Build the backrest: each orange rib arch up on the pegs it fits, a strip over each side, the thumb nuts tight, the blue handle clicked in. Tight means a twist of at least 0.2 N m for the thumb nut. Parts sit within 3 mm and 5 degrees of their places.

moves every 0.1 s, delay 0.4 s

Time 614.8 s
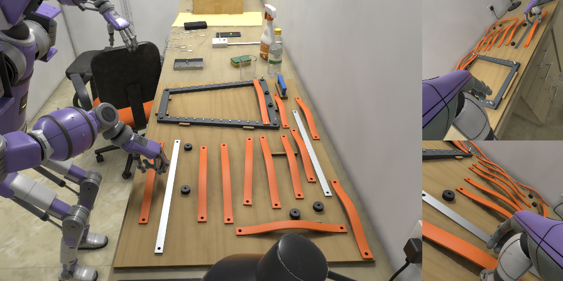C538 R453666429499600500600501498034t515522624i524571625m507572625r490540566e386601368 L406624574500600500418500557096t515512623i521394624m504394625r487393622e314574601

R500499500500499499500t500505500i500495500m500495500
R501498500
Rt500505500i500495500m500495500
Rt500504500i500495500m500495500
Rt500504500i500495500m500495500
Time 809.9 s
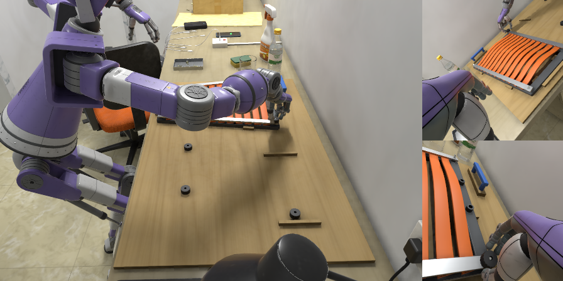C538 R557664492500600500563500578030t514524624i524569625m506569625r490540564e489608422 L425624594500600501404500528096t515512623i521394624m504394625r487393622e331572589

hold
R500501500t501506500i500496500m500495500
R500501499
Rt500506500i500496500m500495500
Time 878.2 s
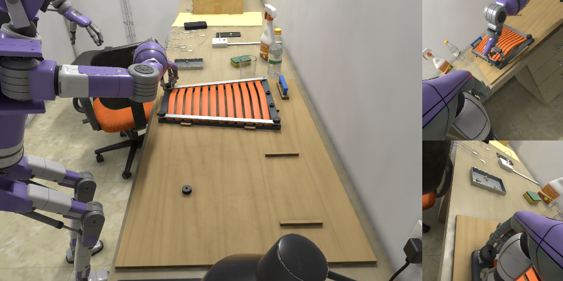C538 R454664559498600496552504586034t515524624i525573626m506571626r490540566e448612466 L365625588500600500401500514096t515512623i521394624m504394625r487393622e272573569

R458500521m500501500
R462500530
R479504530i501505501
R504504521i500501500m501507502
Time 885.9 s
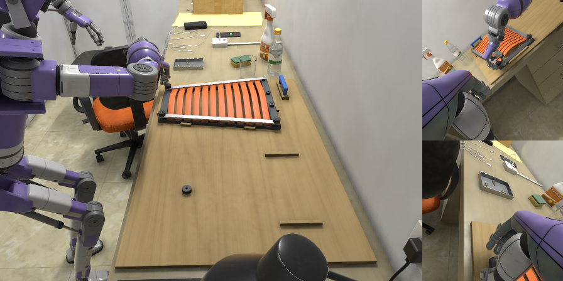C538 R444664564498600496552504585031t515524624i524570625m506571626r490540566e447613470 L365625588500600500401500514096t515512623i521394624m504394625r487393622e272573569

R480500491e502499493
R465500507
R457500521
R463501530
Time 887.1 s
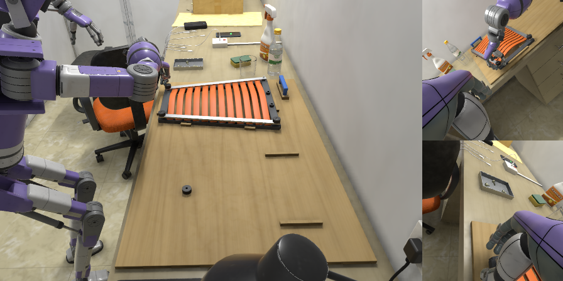C538 R444664564498600496552504586032t515524624i524570626m507570625r490540566e446614471 L365625588500600500401500514096t515512623i521394624m504394625r487393622e272573569

R500499501501492500500
hold
R500500500
Rt500503500i500496500m500497500
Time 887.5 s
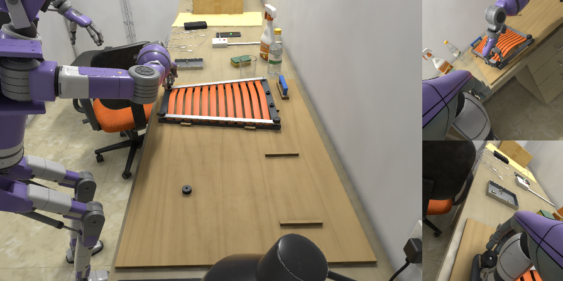C538 R452664563500600500529500596031t515524624i524569626m506570625r490540566e449613465 L365624588500600501401500514096t515512623i521394624m504394625r487393622e272573569

R499501500t500505500i500494500m500495500
Rt500505500i500494500m500495500
R499501500499500500500t500505500i500494500m500495500
Rt501500500i500498500m500495500
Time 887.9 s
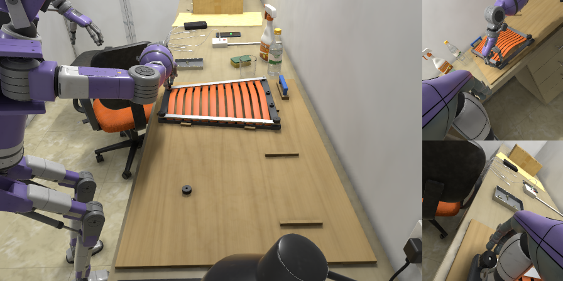C538 R452664563500600501517499599031t515524624i524569626m506570625r490540566e449613464 L365624588500600500401500514096t515512623i521394624m504394625r487393622e272573569

Ri500499499m500495500
R500501499500501500500t502514496i499491497m500495497r500500499
Rt503527491i498485495m499490495r500500497
R500500499500503500500t504536485i497481493m499485492
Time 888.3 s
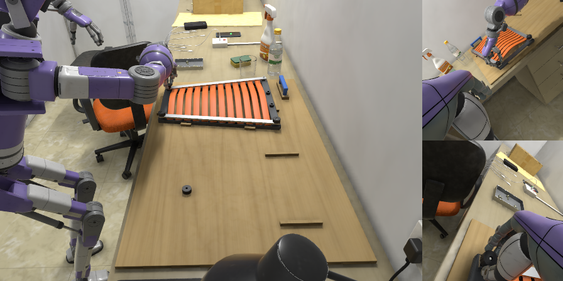C538 R452664563500600500517499599021t514528625i524564626m506564625r490540566e449613464 L365624588500600501401500514096t515512623i521394624m504394625r487393622e272573569

R500500500500512500500i496481493r500500497
R499500500500523500500m500484493r500500497
R500500500500530500500i496481493
R501500500500531500500t509534485m499483492r500500497
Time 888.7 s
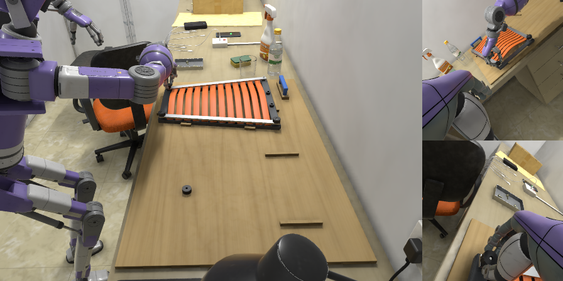C538 R452664563500600500518499598018t514530624i525562626m506563625r490541564e449613464 L365625588500600500401500514096t515512623i521394624m504394625r487393622e272573569

R501500499500531500500t510531487i497484494m498483492e494501513
R501500499500531500500t512532486r500501497
R501500499499531500500t513533486i497484494m499481491
R501500499499532501500r500501498
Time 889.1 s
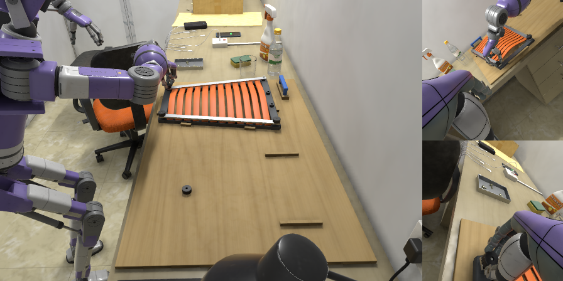C538 R451664563500600501548499588017t510530624i524560625m507564625r490541560e448614466 L365625588500600500401500514096t515512623i521394624m504394625r487393622e272573569

R501500499500532500500t515533486r500501499
R501500499500530500500
R501500499499519500500t517533486r500501499e491498515
Rt519533485i496485494m498480490
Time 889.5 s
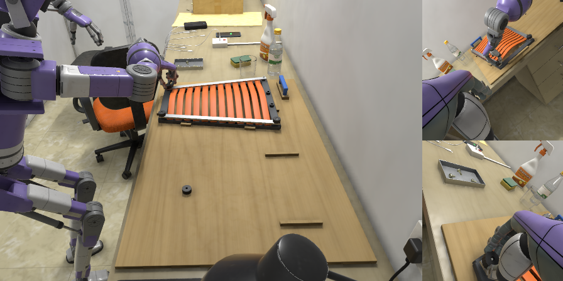C538 R451664563500600501580499560016t508531623i525560625m507564625r490542557e445615472 L365625588500600500401500514096t515512623i521394624m504394625r487393622e272573569

hold
Rt520534485
Rt515526490i497489495m498485493
Rt506509498i499496499m499495498
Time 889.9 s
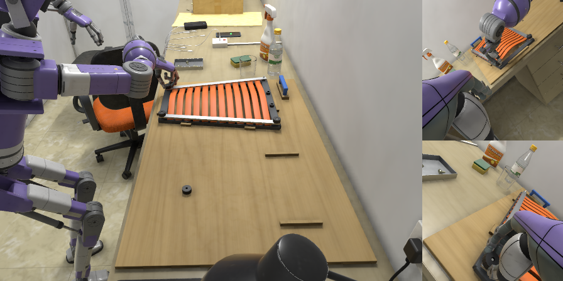C538 R451664564500600501595499530015t506532623i525558625m507564625r490543556e440616480 L365625588500600500401500514096t515512623i521394624m504394625r487393622e272573569

Rt500499500i500501500m501500500
Rt500499500i499501500m501501500
Rt500498500i499502500m500502500
R500500500500499500500t500498500i499502500m500502500
R500500500500495500500t502495500i500507500m500505500r500499502
R500500500500479500500t505495501i500508500m500504500r500499505
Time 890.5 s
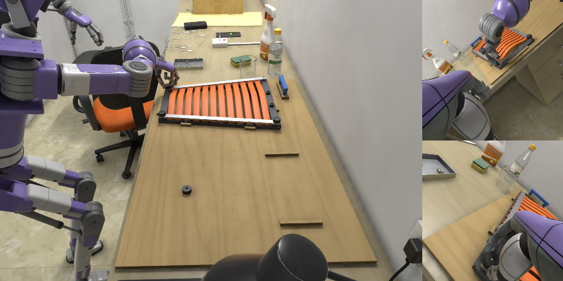C538 R451664564501600501595499530018t506530623i526560625m507565626r490543556e440616481 L365625588500600500401500514096t515512623i521394624m504394625r487393622e272573569

R500500499500462500500t506497501i499506500m499501500r500497506
R500500499500451500500t506500501r500498506e520494466
R500499500500449500500i499500500r500499505
R500499500500448500500
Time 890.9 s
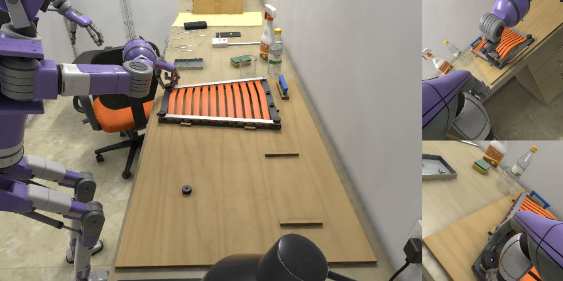C538 R452664563501600501595499532024t507527623i525564625m507568626r490543556e440616480 L365625588500600500401500514096t515512623i521394624m504394625r487393622e272573569

R500499500501451501500r500500502e509489484
R500499501502468501500t501500500
R501498501
hold
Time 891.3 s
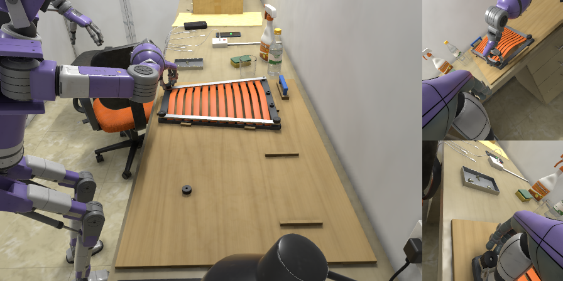C538 R452664563501600500560500580030t514524625i524569625m506569625r490540564e447614469 L365624588500600500401500514096t515512623i521394624m504394625r487393622e272573569

hold
R500500500t500504500i500497500m500497500
R500501499t500506500i500494500m500494500
hold
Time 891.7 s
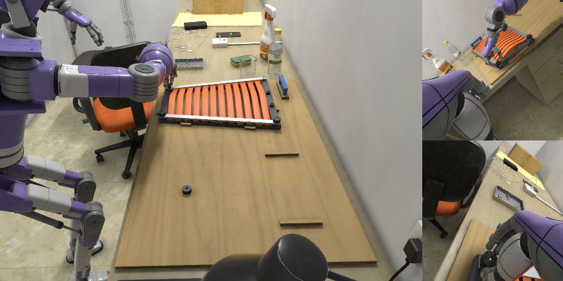C538 R452664563500600501518499598029t515525625i524569625m506569626r490540566e449611465 L365625588500600500401500514096t515512623i521394624m504394625r487393622e272572569

R500501499t500500499i500494500m500494500
Rt501507498i499496499m500496498
Rt502520494i498491497m499491496r500501498
Rt503532487i497485494m499486492r500500497
R500500500500502500500t504534485i497483493m499484492r500500497
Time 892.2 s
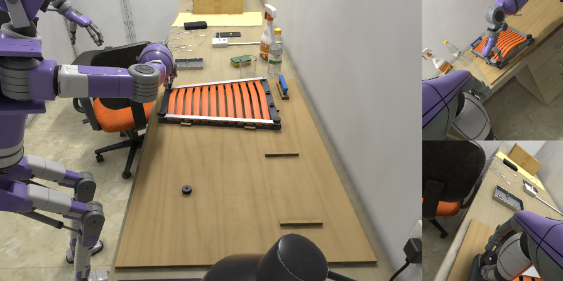C538 R452664563500600501518499598021t515528625i524565626m506565626r490540566e449611464 L365624588500600500401500514096t515512623i521394624m504394625r487393622e272572569

R500500500500509500500r500500497
R500500500500516500500r500500497
R501500500500520500500r500500497e500497504
R501500500499521500500m500483493r500501497
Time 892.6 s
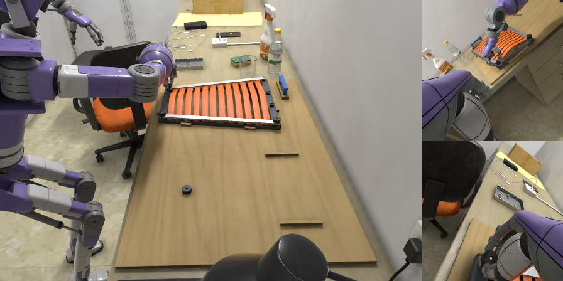C538 R452664563500600501518499598017t515531624i524563625m506563625r490540563e449611464 L365624588500600500401500514096t515512623i521394624m504394625r487393622e272572569

R502500500499521500500
R502500500500521500500t510532486m499482492r500501498
R501500499500521500500
R501500499500520500500t513532486i497484494r500501498
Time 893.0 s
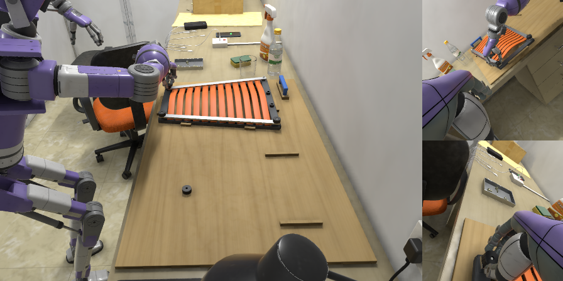C538 R451664563500600501539499592016t511532623i524562625m506564625r490540560e449611465 L365625588500600500401500514096t515512623i521394624m504394625r487393622e272573569

R501500500499513500500
R502499499499506500500t516532486r500501499
hold
Rt518532485
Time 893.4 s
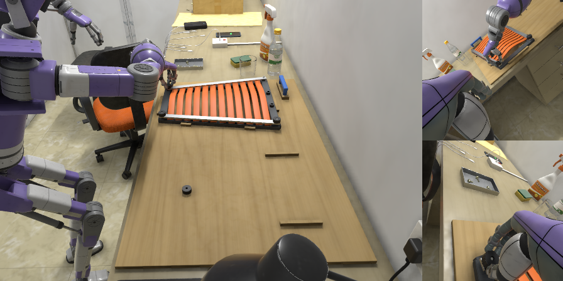C538 R451664563500600501563499577015t507532623i524562625m506563625r490542557e448612468 L365624588500600500401500514096t515512623i521394624m504394625r487393622e272573569

R501500499500502499500
R501500499500507500500
R501499500500512500500t519533485i496484494
R501499500500511500500
